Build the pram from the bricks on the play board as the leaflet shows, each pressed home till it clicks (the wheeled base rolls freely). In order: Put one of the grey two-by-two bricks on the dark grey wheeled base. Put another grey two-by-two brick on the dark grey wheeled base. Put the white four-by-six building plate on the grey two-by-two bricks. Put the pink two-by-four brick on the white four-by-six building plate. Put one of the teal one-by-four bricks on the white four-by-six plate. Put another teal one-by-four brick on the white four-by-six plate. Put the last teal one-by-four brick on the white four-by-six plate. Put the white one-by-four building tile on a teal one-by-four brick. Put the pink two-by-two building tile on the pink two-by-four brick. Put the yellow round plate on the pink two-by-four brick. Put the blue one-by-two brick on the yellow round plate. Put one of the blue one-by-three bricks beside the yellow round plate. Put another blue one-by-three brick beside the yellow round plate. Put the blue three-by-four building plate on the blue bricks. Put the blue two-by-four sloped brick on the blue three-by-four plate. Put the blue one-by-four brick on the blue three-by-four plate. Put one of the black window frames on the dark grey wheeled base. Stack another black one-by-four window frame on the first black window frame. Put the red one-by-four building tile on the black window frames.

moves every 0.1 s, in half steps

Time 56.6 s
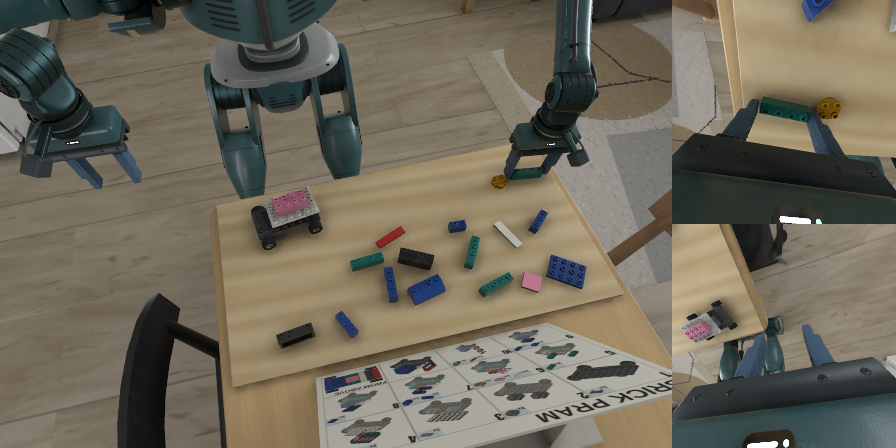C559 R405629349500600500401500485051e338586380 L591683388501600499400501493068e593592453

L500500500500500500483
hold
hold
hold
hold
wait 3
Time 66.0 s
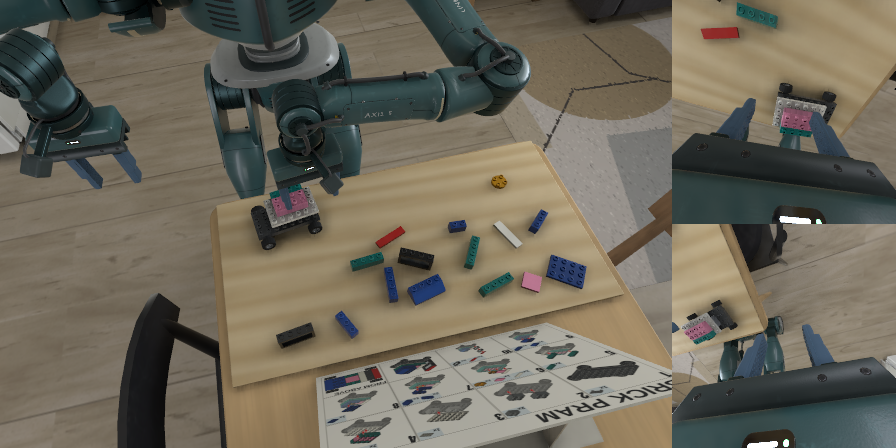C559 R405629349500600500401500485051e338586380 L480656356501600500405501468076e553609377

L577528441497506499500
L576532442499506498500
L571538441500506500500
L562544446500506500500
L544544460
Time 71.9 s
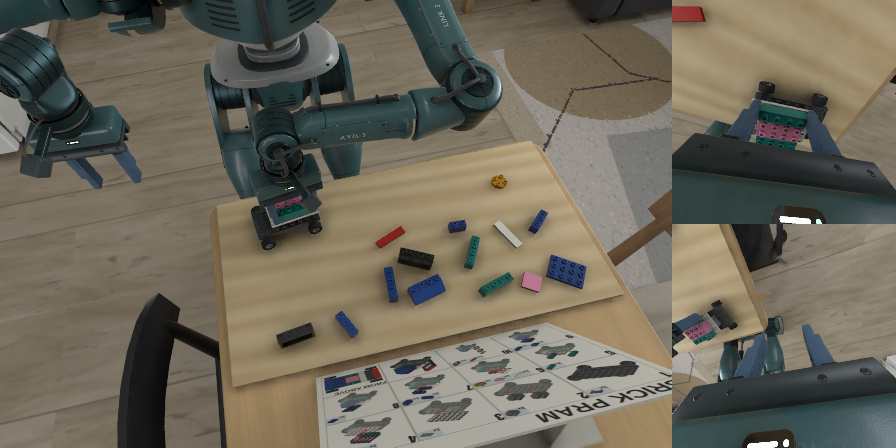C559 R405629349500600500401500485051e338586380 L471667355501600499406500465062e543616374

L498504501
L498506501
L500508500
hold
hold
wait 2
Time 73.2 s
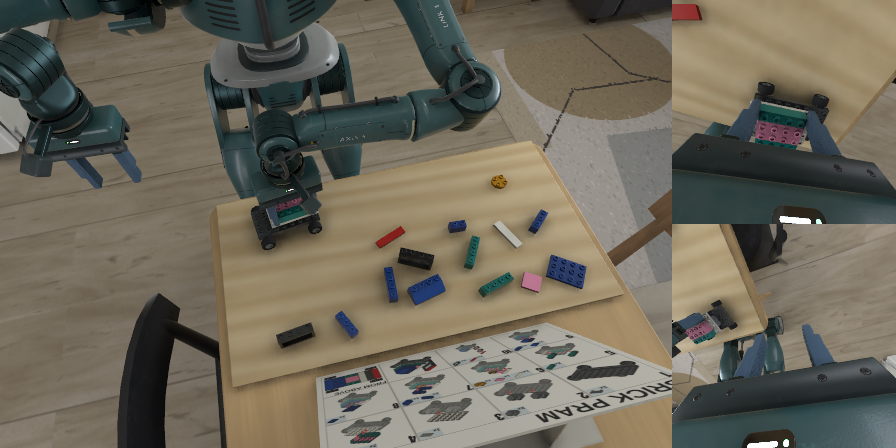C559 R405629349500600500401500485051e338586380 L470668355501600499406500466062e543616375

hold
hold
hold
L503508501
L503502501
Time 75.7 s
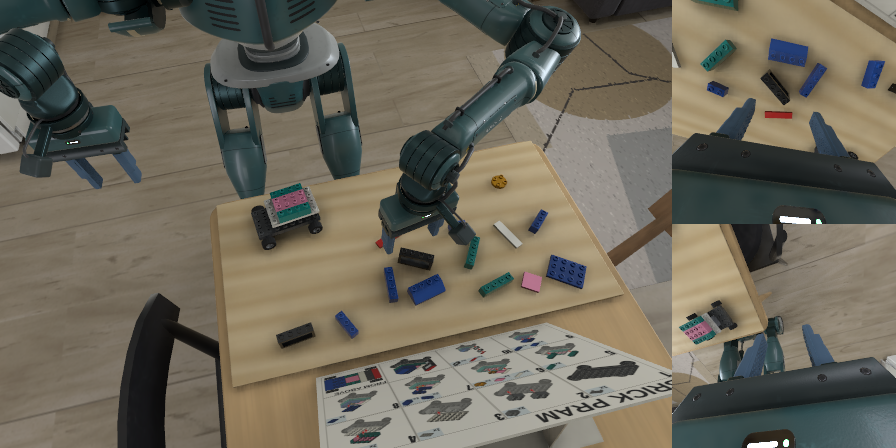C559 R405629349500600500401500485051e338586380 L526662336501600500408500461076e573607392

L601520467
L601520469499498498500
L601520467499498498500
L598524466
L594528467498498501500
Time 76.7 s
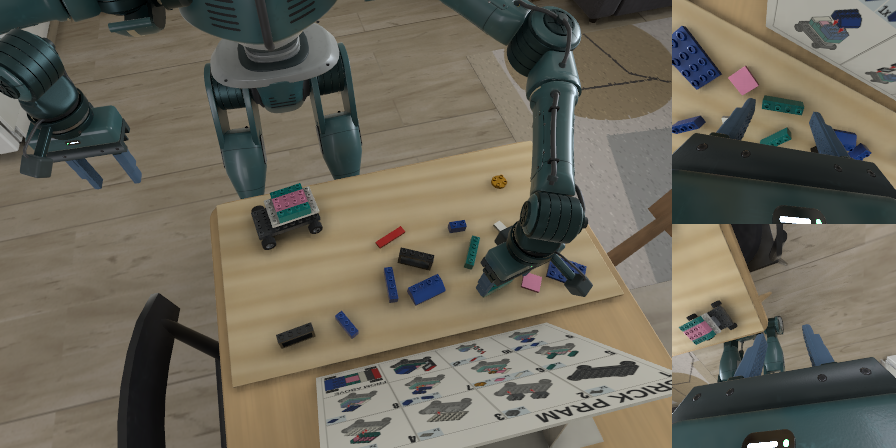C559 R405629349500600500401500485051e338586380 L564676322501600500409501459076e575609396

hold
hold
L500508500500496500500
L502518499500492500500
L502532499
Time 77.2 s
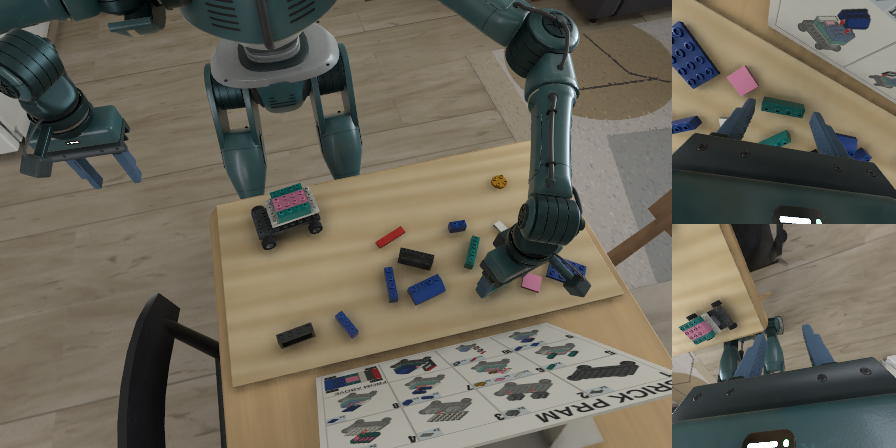C559 R405629349500600500401500485051e338586380 L564678322501600500410501455076e574610395

L501536497
L499528498500498500500
L500514500
L498504501
hold
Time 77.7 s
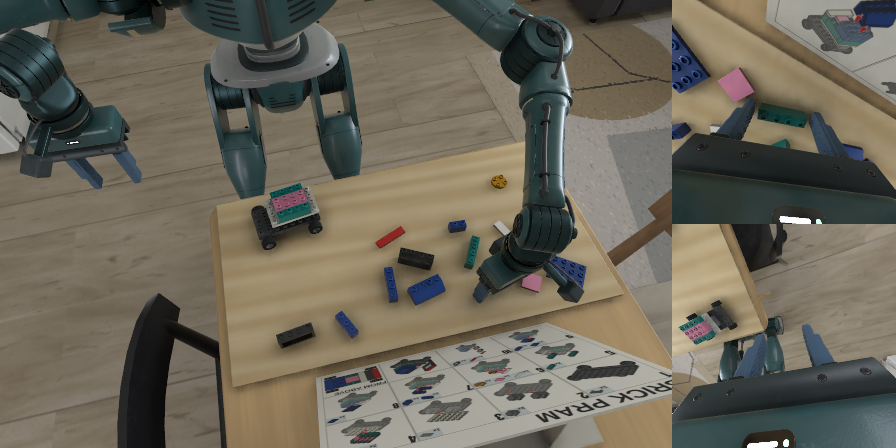C559 R405629349500600500401500485051e338586380 L564683322501600500411501455076e573612395

hold
L500500500500500500475
hold
hold
hold
hold
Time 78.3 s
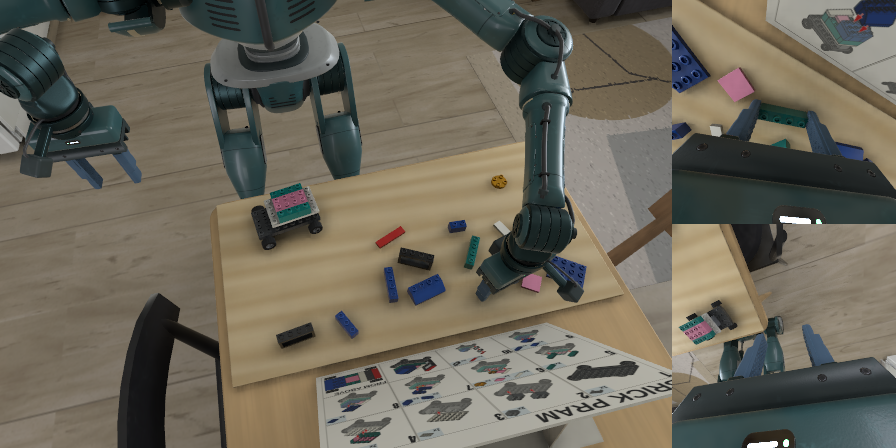C559 R405629349500600500401500485051e338586380 L564683322501600500411501455063e573612395

hold
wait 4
L498484501
L492466502500502500500
L471446509500512500500
L449436517500524500500
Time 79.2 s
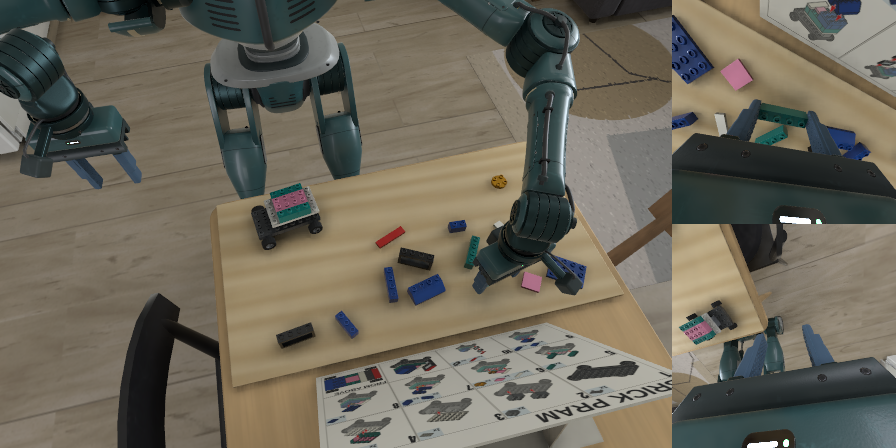C559 R405629349500600500401500485051e338586380 L561677323501600500409501458062e575610396

L428442526500534500500e513476508
L416458532501538502500e507484502
L407476532503540501500e498492494
L401482532502544499500
L401482530500544500500
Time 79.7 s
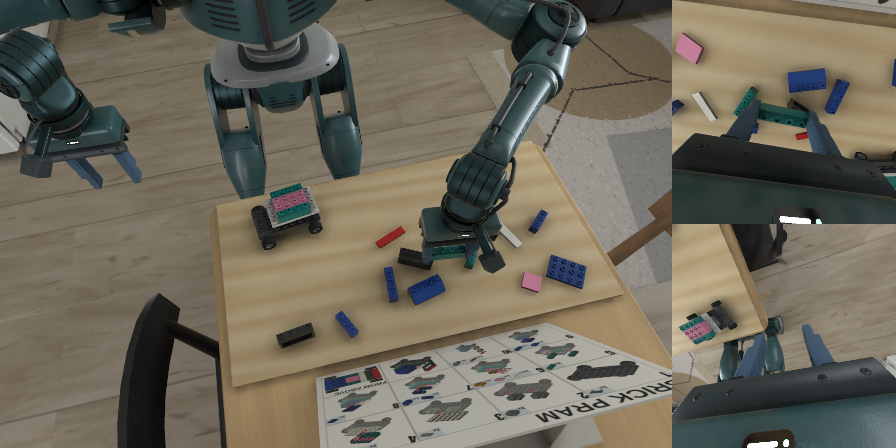C559 R405630349500600500401500485051e338586380 L539666331501600499400501492062e576606396

L401480530501542502500
L401480530501542502500
L401482532500542500500
L401484530500542500500e467496464
L404486529502542499500e462494460
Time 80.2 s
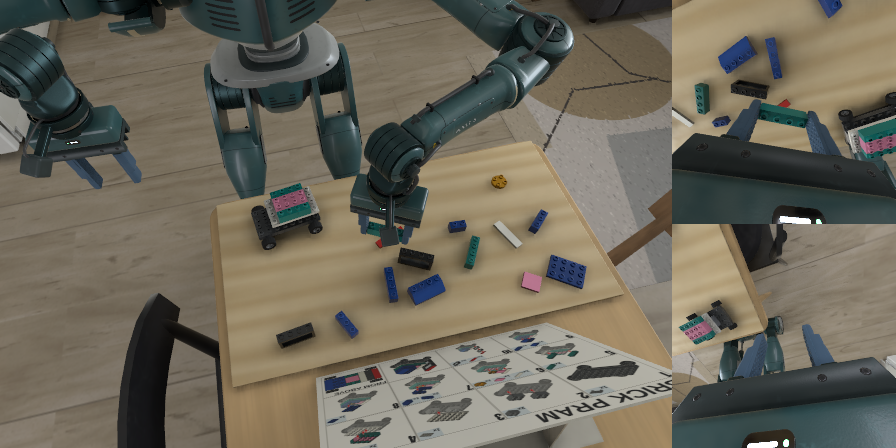C559 R405629349500600500401500485051e338586380 L510661340501600498406501535062e569607388

L403486532503542501500
L404484534501542502500
L401482532500542500500
L401482532500542500500
L401482532500542500500
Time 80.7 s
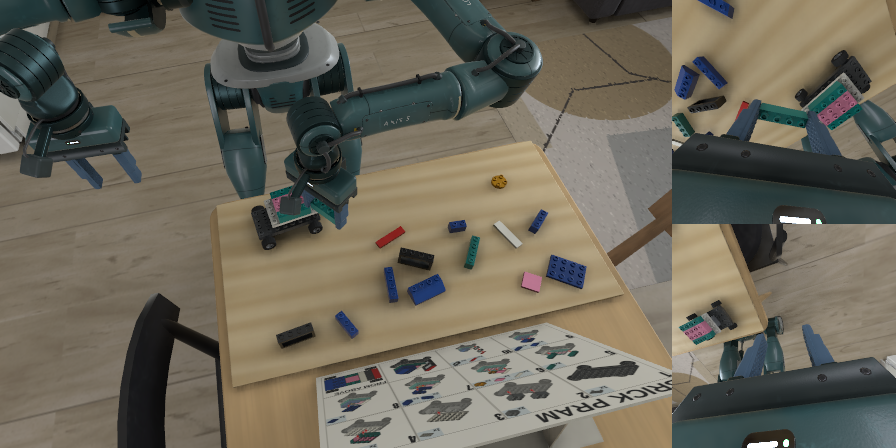C559 R405629349500600500401500485051e338586380 L483656349500600499427501568062e555606377

L402484534501542502500
L405492531501542502500
L407502531500542500500e423496471
L420528526500540500500e432506480
L435552521501538502500
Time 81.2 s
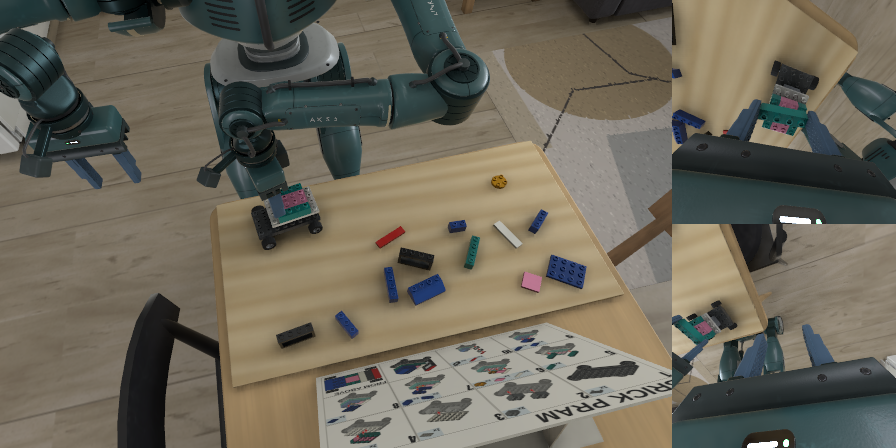C559 R405629349500600500401500485051e338585380 L460659357500600499458501591062e535606369

L462556512501526502500
L484542503498512501500
L497524499
L501514497500500500500
L502506499
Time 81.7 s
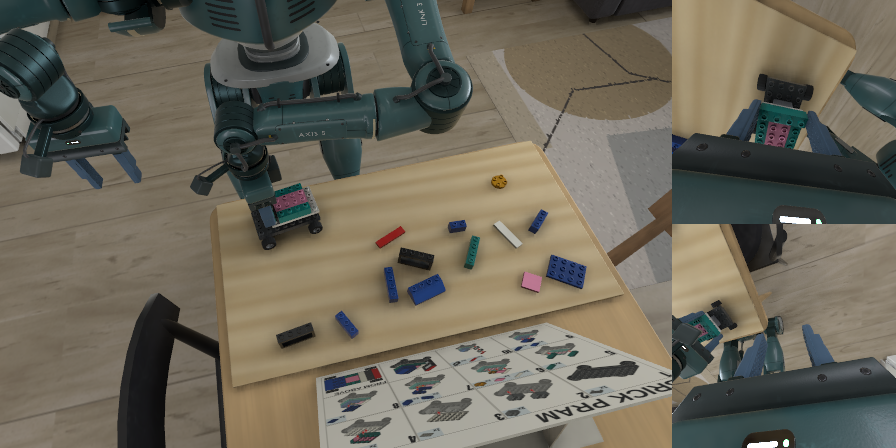C559 R405629349500600500401500485051e338586380 L457667358500600499466501594062e531611369

L500504500
hold
L500500500
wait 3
L504500501
L509500501
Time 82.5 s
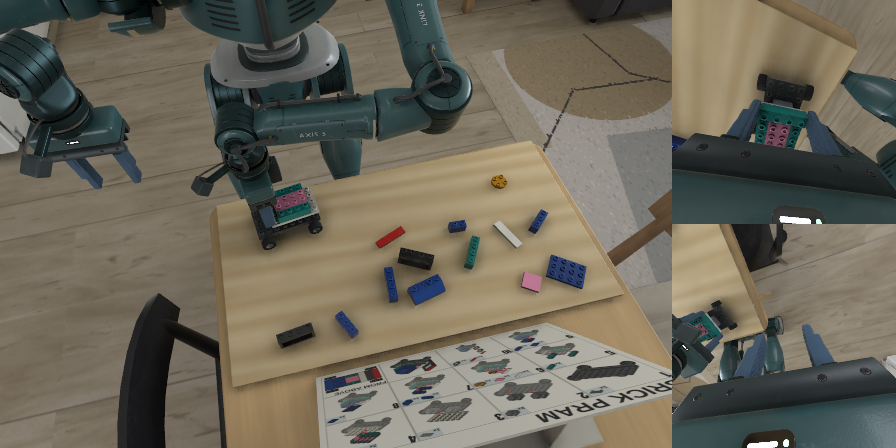C559 R405629349500600500401500485051e338586380 L457667358500600499466501594062e531611369

L509500501
L505500503
L503504501
L500506500
L499508498
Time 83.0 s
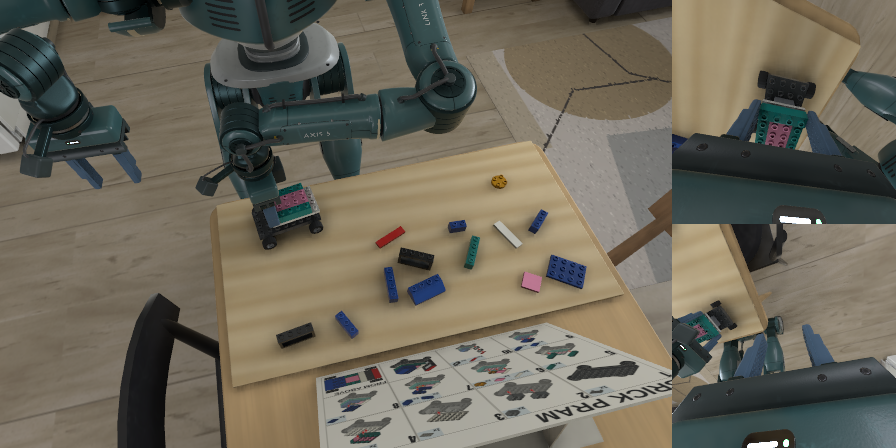C559 R405629349500600500401500485051e338586380 L458668358500600499466501594062e532611370

L499508498
L500508500
hold
L502508499
hold
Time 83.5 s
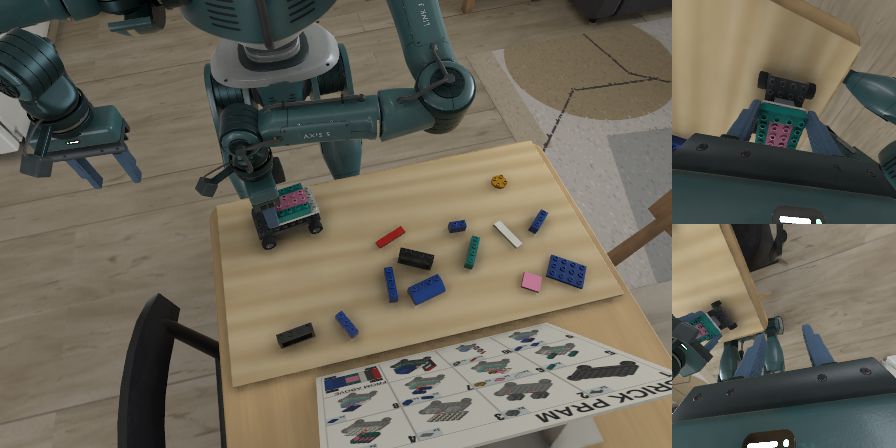C559 R405629349500600500401500485051e338586380 L458668358499600499466501594062e532612370

hold
hold
L502512499
L502516499
L500518500
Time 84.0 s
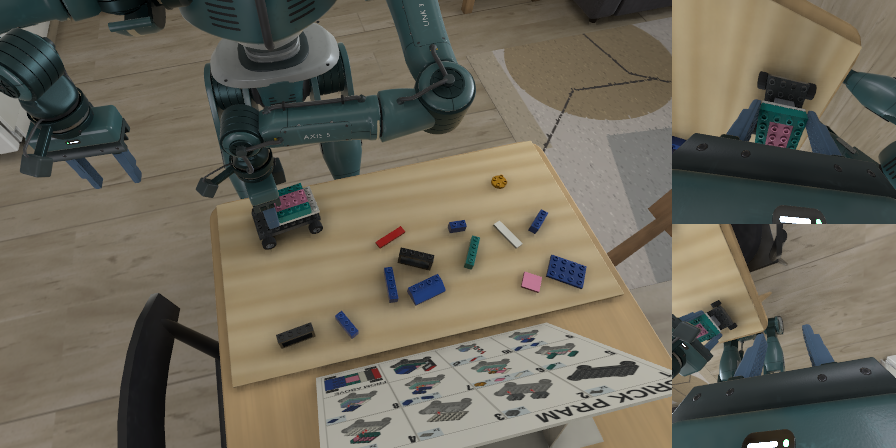C559 R405629349500600500401500485051e338586380 L458669358499600499466501594062e532612370

L500516500
hold
hold
hold
L503508501
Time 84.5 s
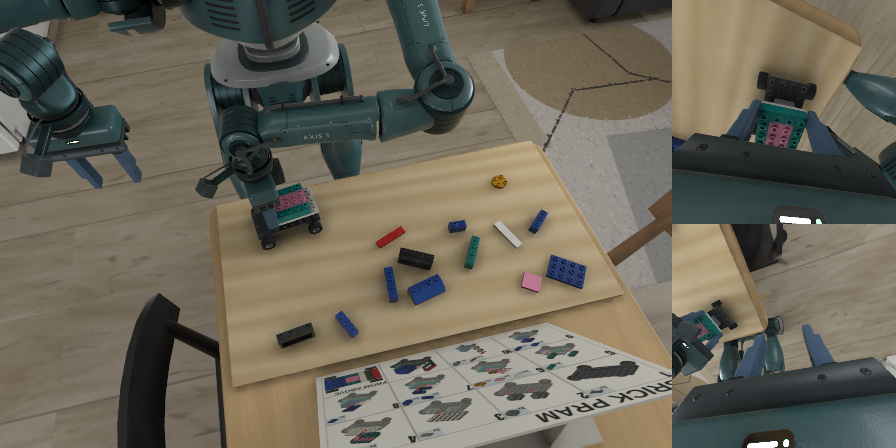C559 R405629349500600500401500485051e338586380 L458669358499600499466501594062e532612370

L503502501
L502500499
L500498500500498500514
L500498500500498500513
L500498500500500500500
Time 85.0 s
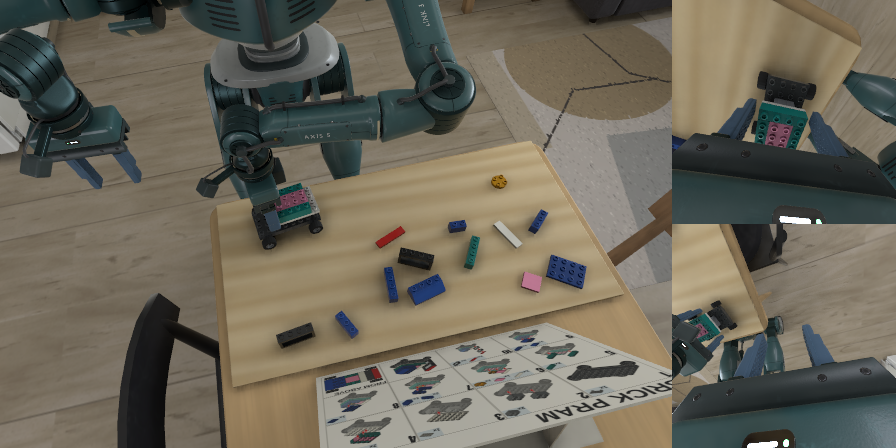C559 R405629349500600500401500485051e338586380 L458668358499600499465501594075e532612370

hold
L502498499
L502482499
L506462498
L525442494500506500500
L551434490500514500500
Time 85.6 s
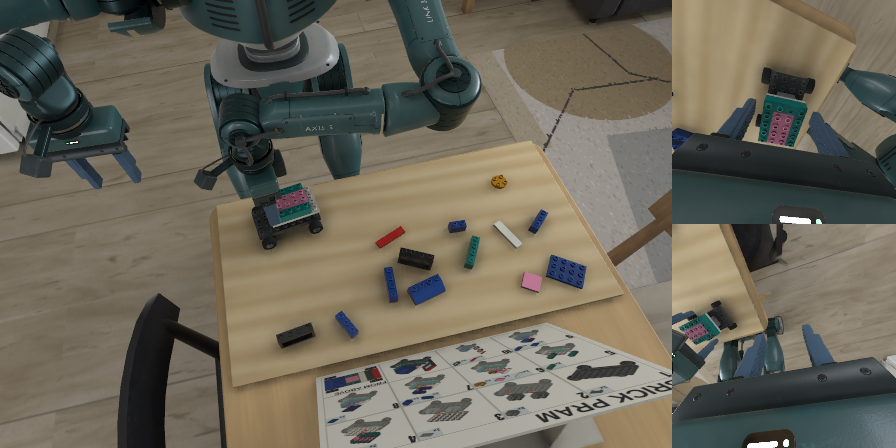C559 R405629349500600500401500485051e338586380 L460661357499600499467501594075e534608369

L578450487500520500500
L594480484500520500510
L603506481502520499500e586488537
L608518477502522499500
L608520477499522498500
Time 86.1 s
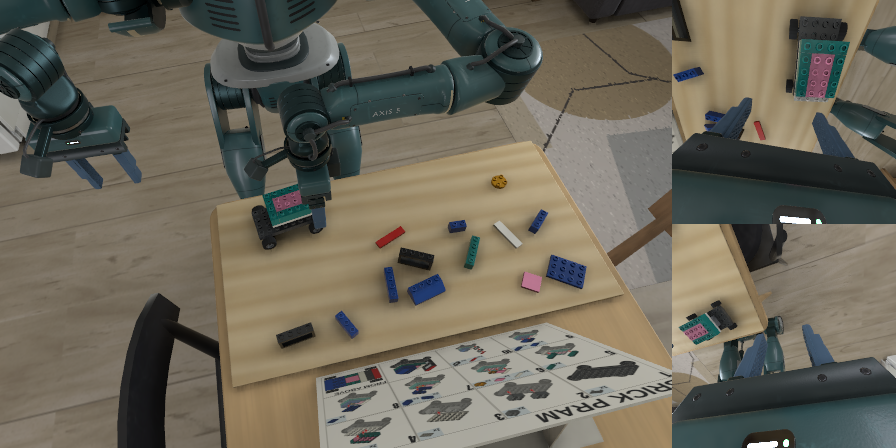C559 R405630349500600500401500485051e338586380 L482656353499600500483500599085e556603377

L608520482499522498500
L606520482500522500500
L606520482500522500500
L606520482500522500500
L606518482499522498500
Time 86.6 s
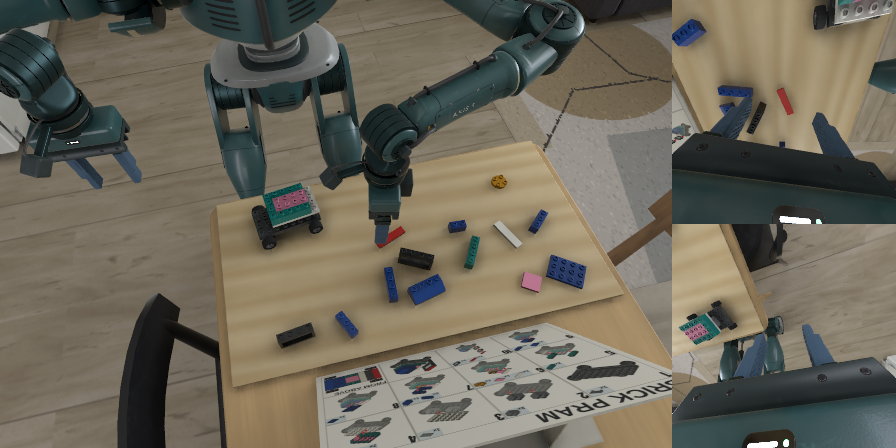C559 R405629349500600500401500485051e338586380 L513661347499600500506501600085e574603392

L608520482499522498500e542488551
L604520483500522500500
L603522481500522500500
L604524478500522500500
L601530482499522498500
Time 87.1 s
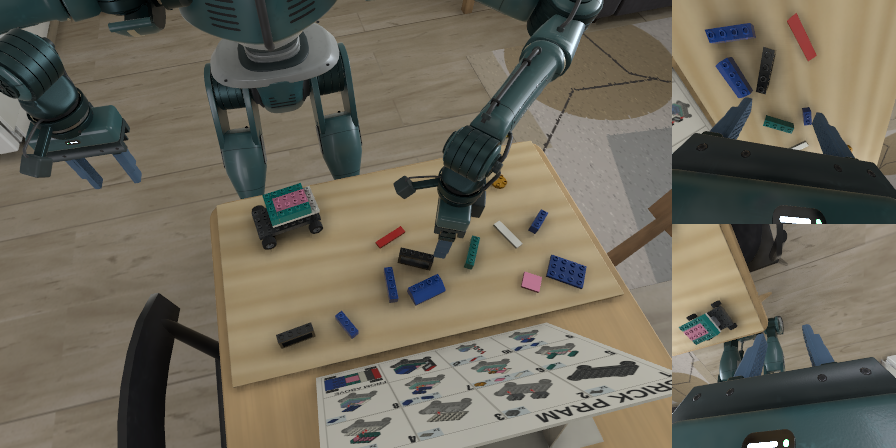C559 R405629349500600500401500485051e338586380 L539667343499600500524500597085e582602404

L594536484499520498500
L566538491500514500500
L538534494500508500500
L514522498
hold
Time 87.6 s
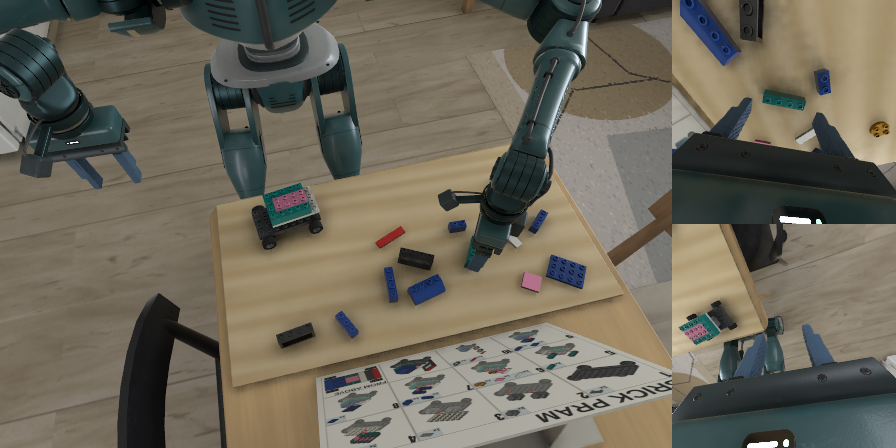C559 R405629349500600500401500485051e338586380 L557676340499600500536500593085e584604408

hold
hold
L500508500
L499516498500498500500
L499528498
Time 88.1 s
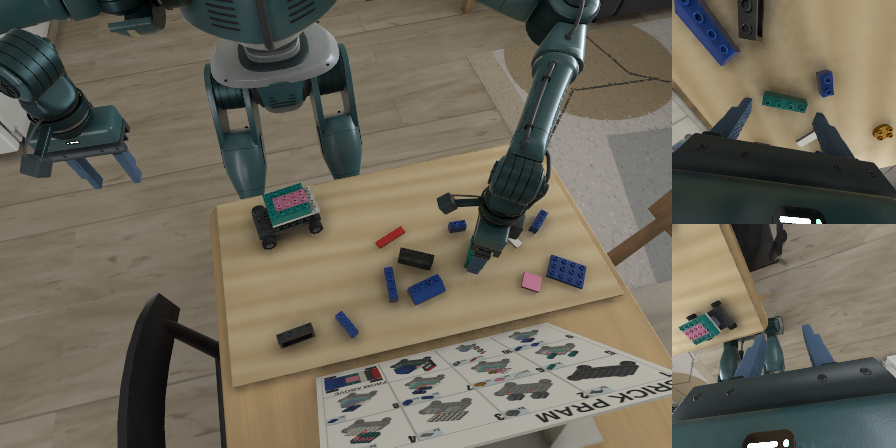C559 R405629349500600500401500485051e338586380 L557678339499600500535500594085e583605407

L500534500
L498528501
L498514501
L497504499
hold
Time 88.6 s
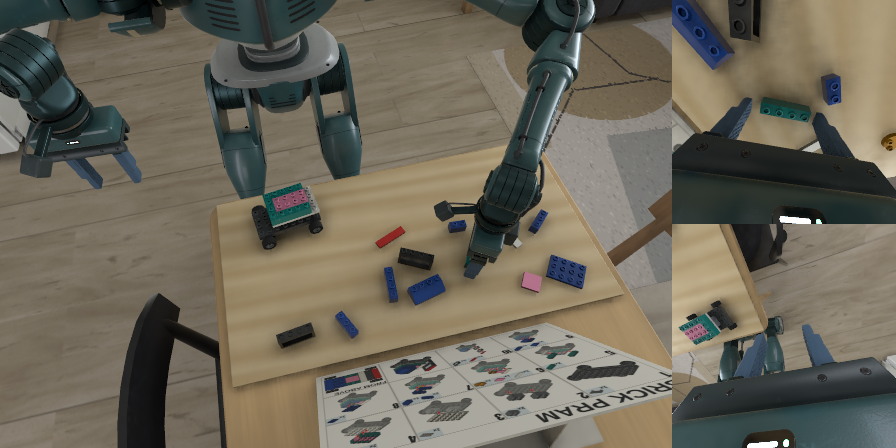C559 R405629349500600500401500485051e338586380 L556683339499600500535500594085e583607407

L500500500500500500466
hold
hold
hold
hold
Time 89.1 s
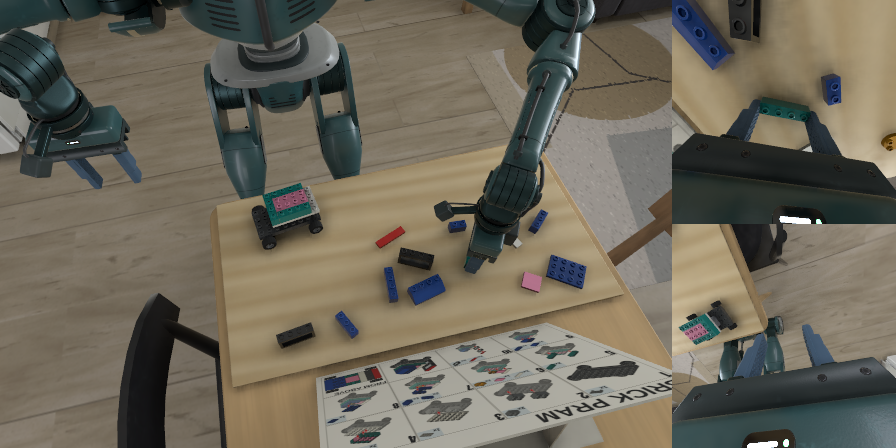C559 R405629349500600500401500485051e338586380 L556683339499600500535500594063e583607407

hold
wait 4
L496480501
L489460506e508478504
L464444512498492501500
L437438521500482500500
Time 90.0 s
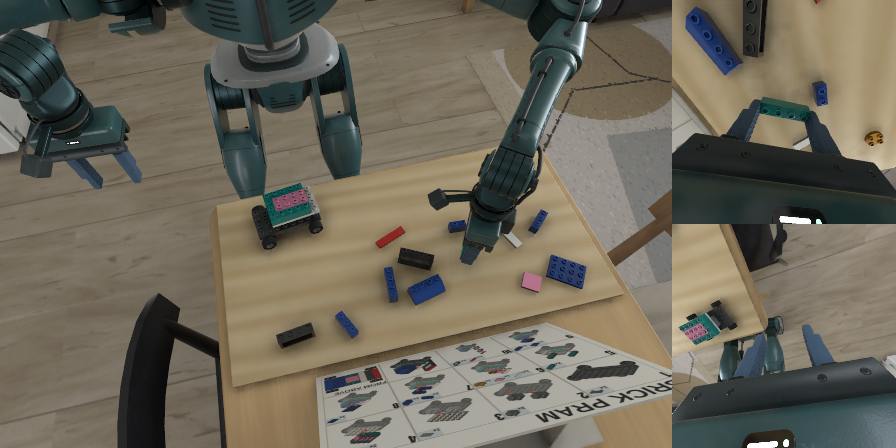C559 R405630349500600500401500485051e338586380 L553676341499600499533501594062e584604407

L416446527500476500500
L404464534500474500500
L399478533502472499500
L399486531503472501500
L397486534501472502500e472506459
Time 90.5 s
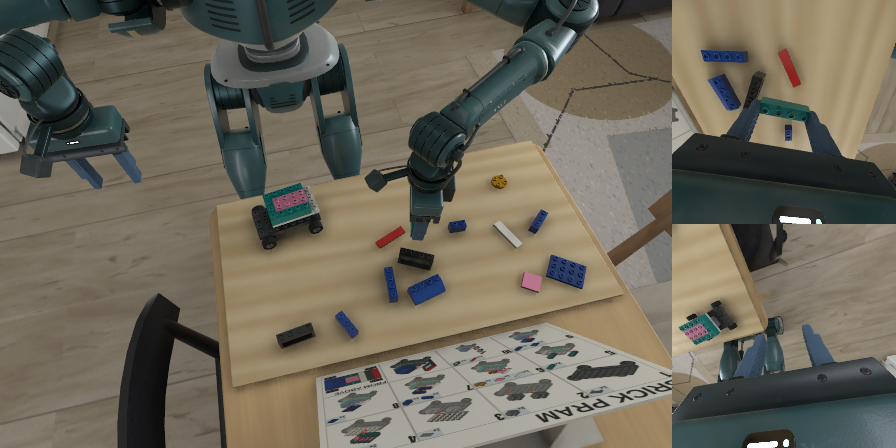C559 R405629349500600500401500485051e338586380 L525666350499600499507501600062e581603402

L398486536500472500500e469504456
L397484534500472500500e460504448
L395484532501472502500
L399484531501472502500
L399486533501472502500
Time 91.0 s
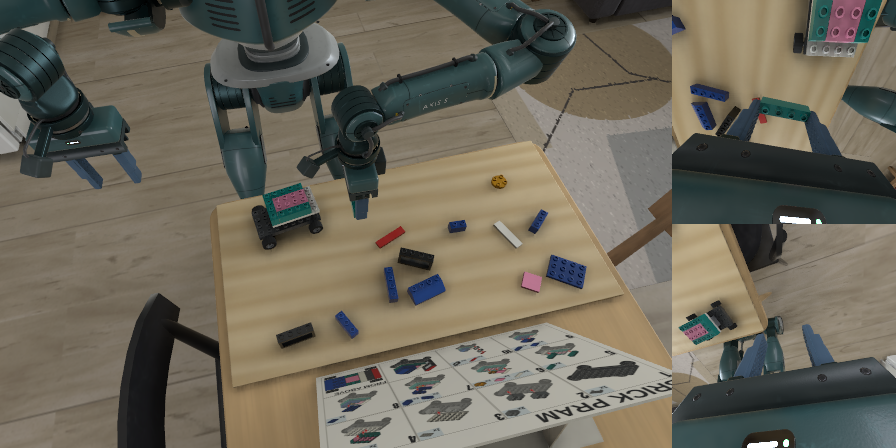C559 R405630349500600500401500485051e338586380 L498662359499600499482501598062e569605388

L400492535500474500500
L402502534500474500500
L428518526500482500500
L457528516501490502500
L484526508
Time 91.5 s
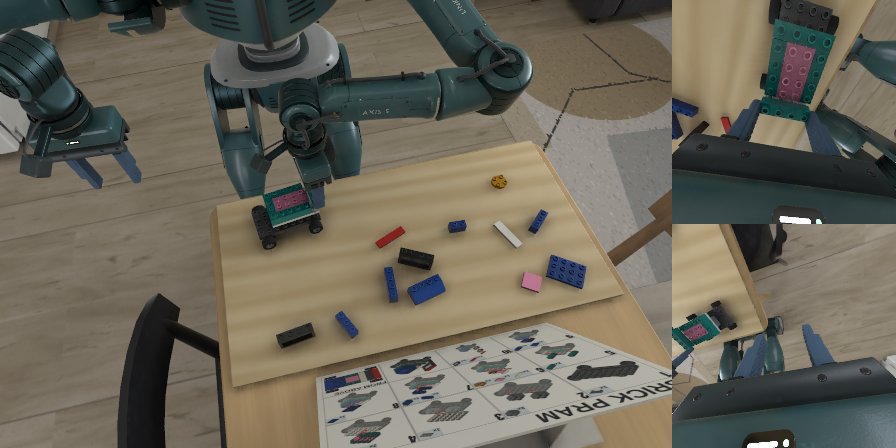C559 R405629349500600500401500485051e338586380 L479665366499600499466501594062e554611378

L496516501
L500508500500500500500
hold
hold
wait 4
L499504498
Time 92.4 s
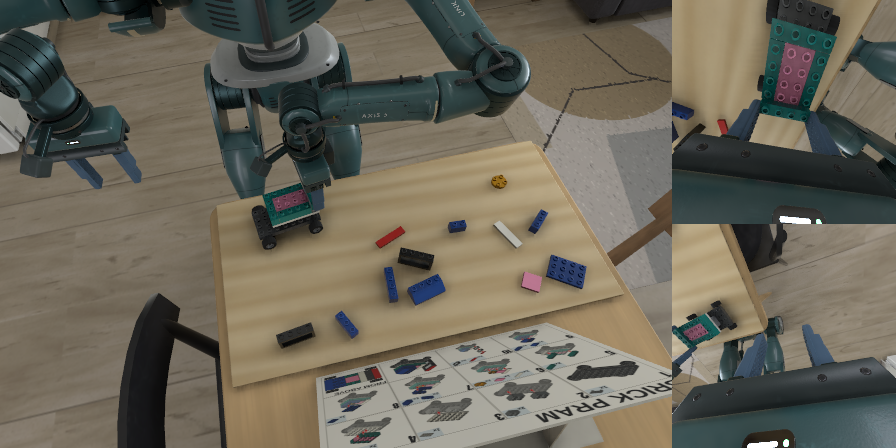C559 R405629349500600500401500485051e338586380 L479666366499600499466501594062e553612378

L499506496
hold
L497504499
L498504501
L500506500
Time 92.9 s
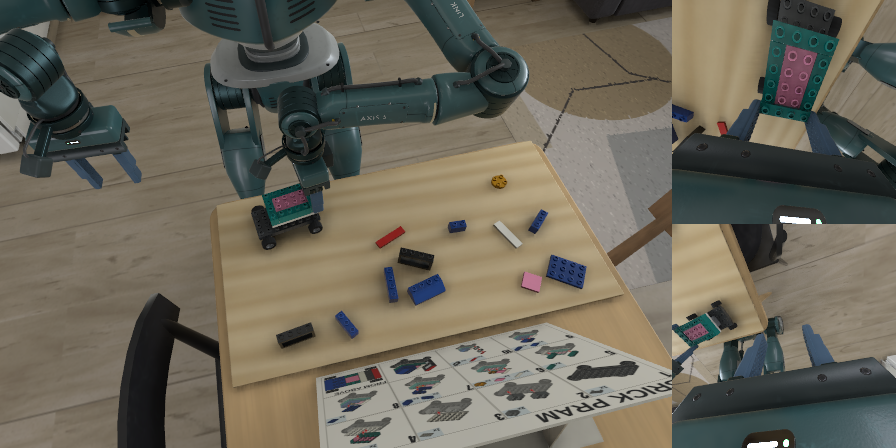C559 R405629349500600500401500485051e338586380 L479668365499600499466501594062e553613378

L501510502
L503514501
L503514501
hold
hold
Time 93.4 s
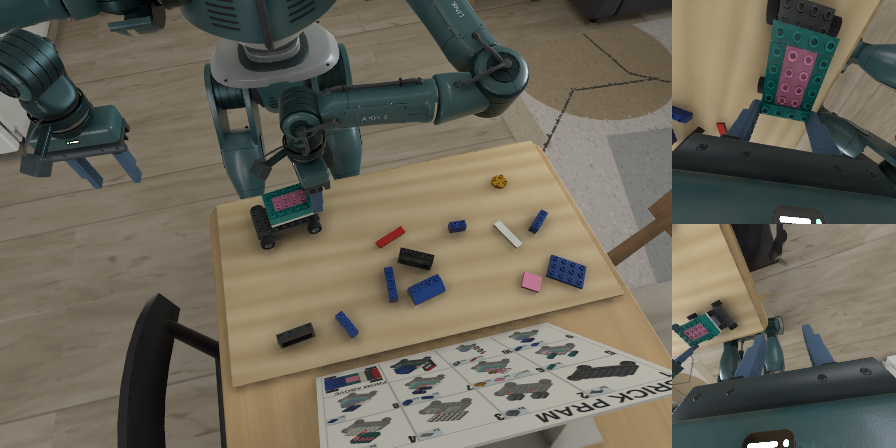C559 R405629349500600500401500485051e338586380 L479668365498600499466500594062e553613378

hold
hold
L503508501
L503504501
L502500499
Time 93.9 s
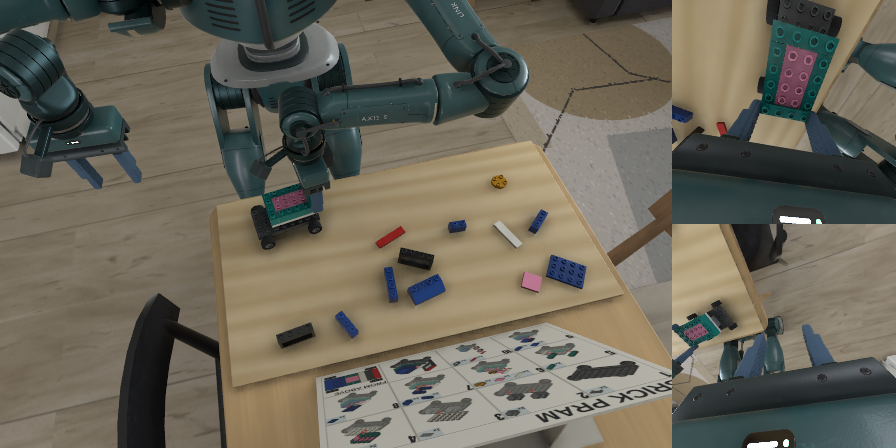C559 R405630349500600500401500485051e338586380 L479668365499600499466500594062e553613378

hold
L500498500
hold
L501502502
L500506500
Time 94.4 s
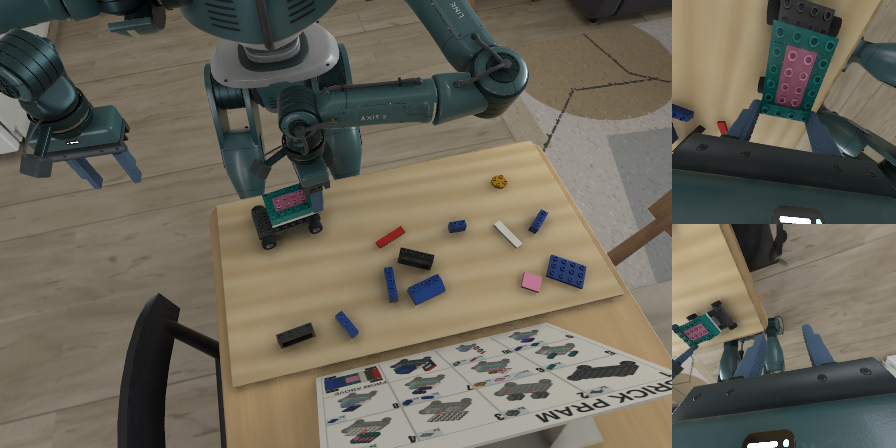C559 R405629349500600500401500485051e338586380 L479668366499600499466501594062e553613378

L500508500
L502510499
L502510499
hold
hold
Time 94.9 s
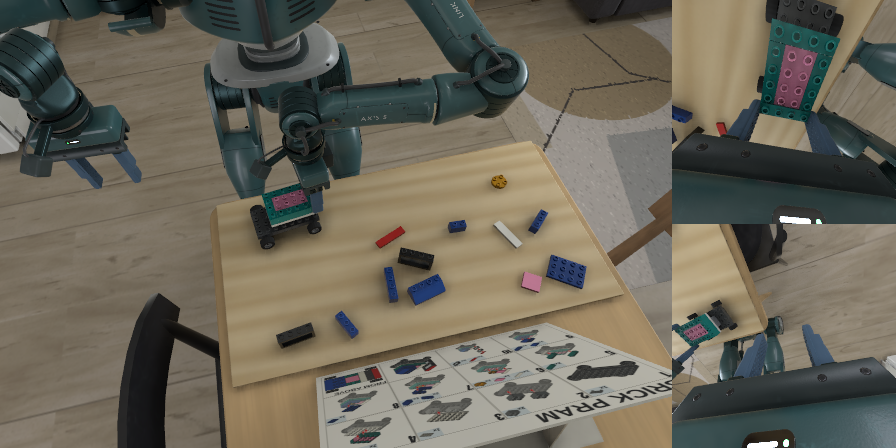C559 R405629349500600500401500485051e338586380 L479668366499600499466501594062e553613378

hold
hold
L502504499
L502500499
L502498499
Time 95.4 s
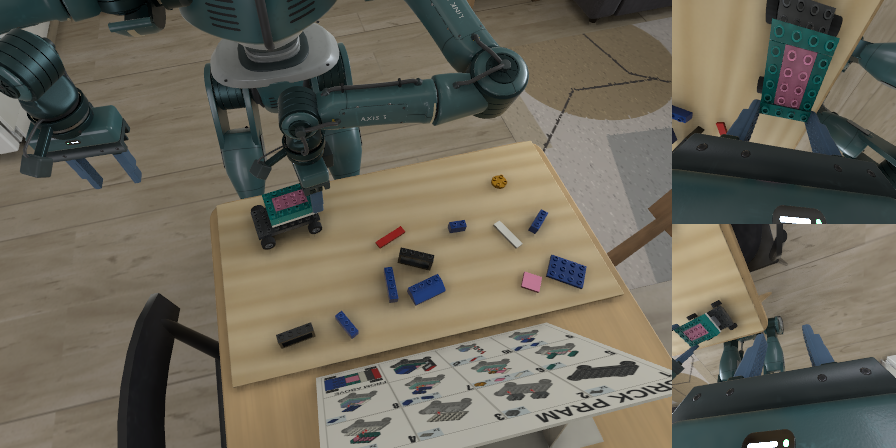C559 R405630349500600500401500485051e338586380 L479668366499600499466501594062e553613378

L502496499
L500496500
L498498501
L498502501
L498504501
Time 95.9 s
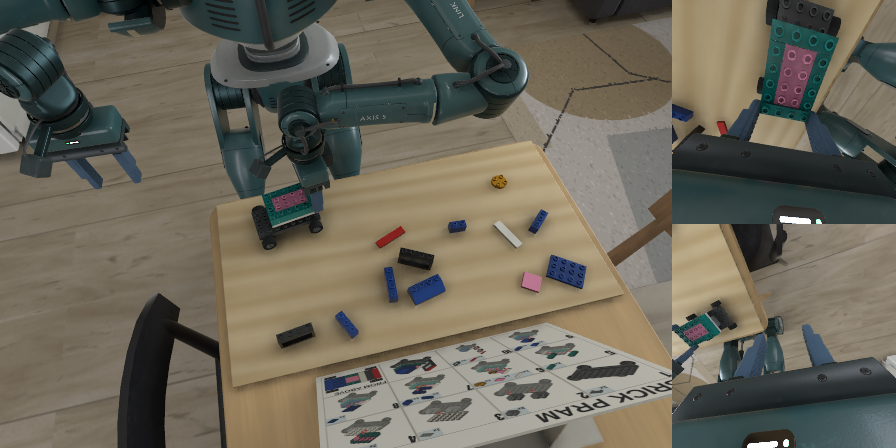C559 R405629349500600500401500485051e338586380 L479667366499600499466501594062e553613378

L498508501
L498508501
L501510502
hold
hold
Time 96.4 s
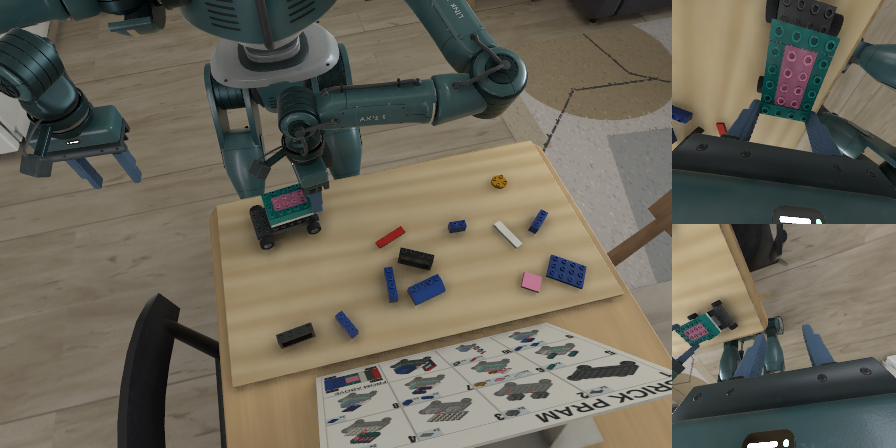C559 R405629349500600500401500485051e338586380 L478668366499600498466501594062e553613378

hold
hold
L501514502
L501518502
L503518501
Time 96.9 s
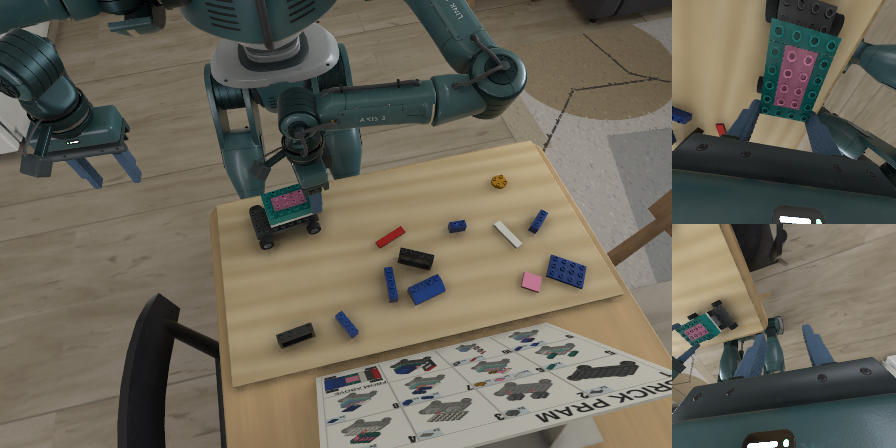C559 R405629349500600500401500485051e338586380 L478669365499600498466501594062e553614378

L503518503
hold
hold
hold
hold
hold
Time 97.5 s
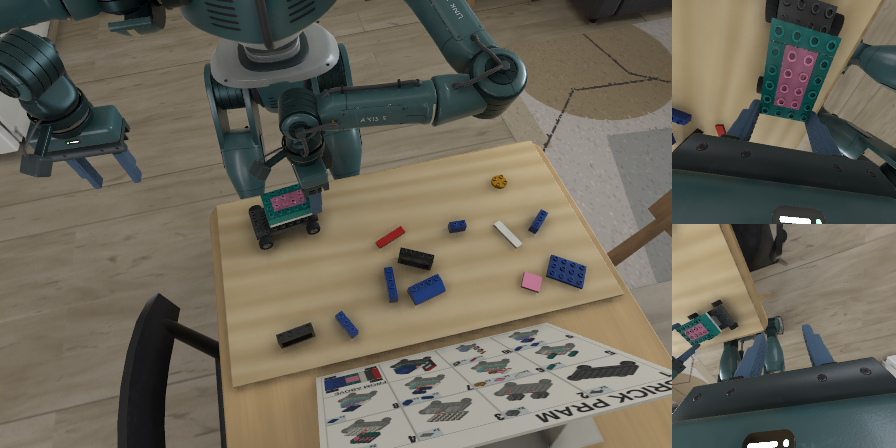C559 R405629349500600500401500485051e338586380 L478669365498600498466501594062e553614378

L503512503
L503506503
L503504503
L503502501501500497515
L501502502502500499513
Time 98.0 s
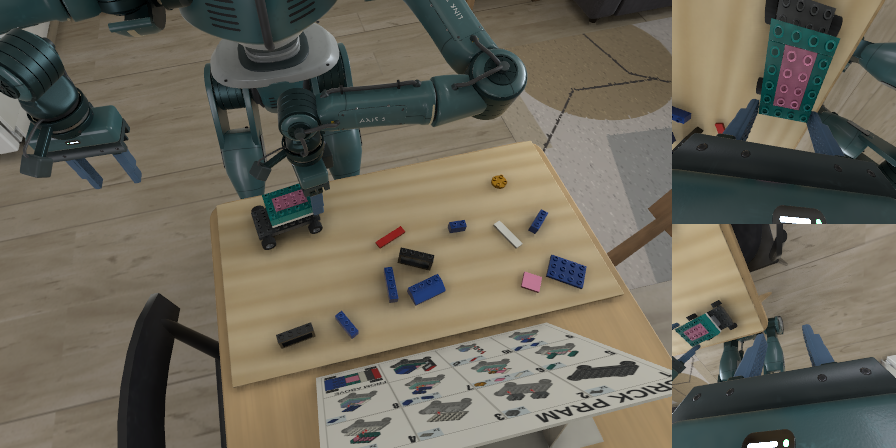C559 R405629349500600500401500485051e338586380 L479669366500600499466501594072e553614378

L500500500500500500500
hold
L500498500
L502484499
L508464498e507474496
L526442496
